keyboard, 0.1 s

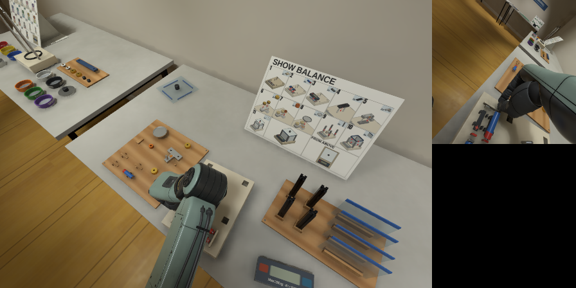R -146 597 227, 1 100 0, -86 0 51, 0, tips 19 48 148, 22 62 150, 8 54 76, -14 52 68. Base. Camera 661, -2 79 61, 100 3 0

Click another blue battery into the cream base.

-
